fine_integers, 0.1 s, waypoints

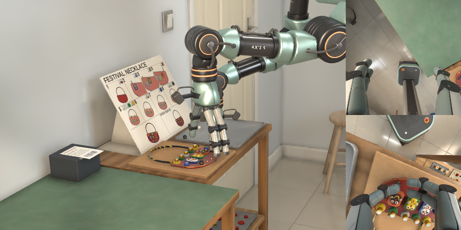R 365 -293 32, 1 3 -100, 43 90 4, 12, tips 0 -15 130, 12 14 131, -12 14 130. L 614 135 243, 0 0 -100, 0 -100 0, 126, tips 0 75 145, 12 -74 147, -12 -74 147. Base. Camera 1195 1283 699, -38 -88 -29, -91 41 -4
36513,-29311,3213,6936,30586,572,1225,0,-1538,12992,1151,1410,13063,-1152,1384,13039,61416,13478,24328,-31406,-3,33,12610,0,7515,14544,1152,-7409,14653,-1151,-7409,14653,0,0,0

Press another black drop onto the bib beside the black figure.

36567,-29279,2810,6936,30600,490,1199,0,-1530,12993,1151,1422,13056,-1151,1374,13031,61413,13414,24345,-31412,-3,16,12610,0,7516,14543,1151,-7410,14652,-1151,-7410,14652,4,-4,3
